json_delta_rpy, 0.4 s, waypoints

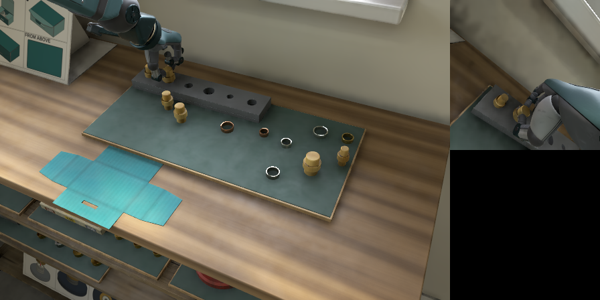R 687 72 47, 0 0 -100, 100 9 0, 8, tips 17 30 107, 18 62 108, 7 45 64. Camera 170 -525 584, 53 46 -71, 62 -79 -5

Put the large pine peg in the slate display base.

{"arm": {"position": {"x": 0.0, "y": 0.0, "z": -5.3}, "rotation": {"roll": -0.2, "pitch": 0.1, "yaw": 0.5}, "grip": 0.00, "thumb": {"thumb_x": -0.1, "thumb_y": 1.6, "thumb_z": -1.9}, "index": {"index_x": 0.9, "index_y": -5.1, "index_z": -2.1}, "middle": {"middle_x": 0.0, "middle_y": 0.0, "middle_z": -0.1}}}
